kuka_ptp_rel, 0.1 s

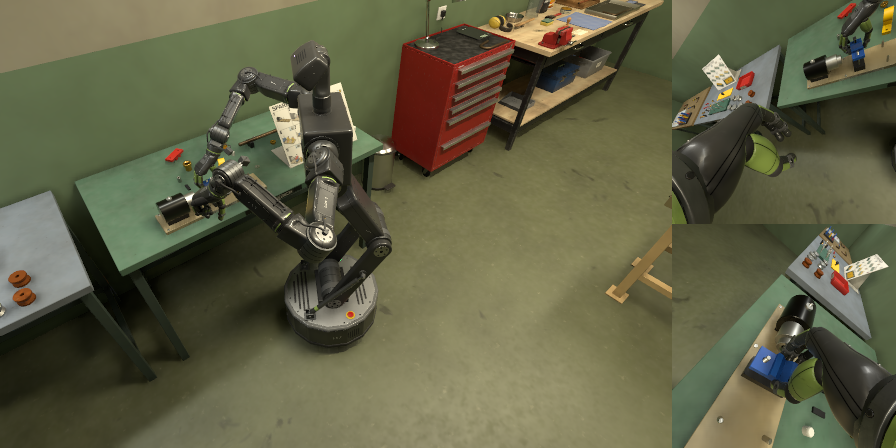R joints 95 42 -115 107 60 -37 51, 498 -103 938, -4 6 -100, 85 53 0, 34, tips 15 23 124, 21 72 125, 5 72 125, -12 72 122, -28 69 109. L joints 56 81 -27 120 95 -81 8, 399 324 1158, 0 1 -100, -87 50 0, 26, tips 15 -26 124, 23 -68 126, 6 -68 125, -10 -40 66, -21 -39 60. Torso joints 473. Base. Camera 145 1225 1980, -10 -70 -71, -99 14 0

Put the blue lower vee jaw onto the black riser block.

R: PTP_REL {A1 -0.05, A2 0.13, A3 0.00, A4 0.19, A5 -0.21, A6 -0.04, A7 0.14}
R: GRIP(19.6)
L: GRIP(26.6)
